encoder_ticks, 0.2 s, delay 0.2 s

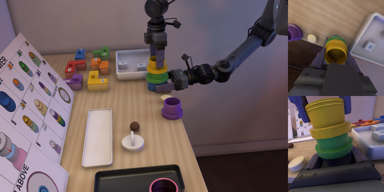R joints 7 29 -63 97 31 -2 -155, 479 -18 20, 86 50 -9, 51 -86 0, 81. L joints 114 -5 -133 90 -45 24 -138, 476 -20 120, 0 0 -100, 60 -80 0, 65. Torso joints 531. Base. Camera 156 955 557, 31 -81 -50, -94 -35 -3
2129,2380,1326,3152,2400,2030,283,81,3345,1991,539,3073,1534,2316,482,65,531,0,0,2048

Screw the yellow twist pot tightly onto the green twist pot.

2130,2380,1326,3152,2399,2030,282,73,3382,1957,480,3084,1619,2343,182,61,531,0,0,2048
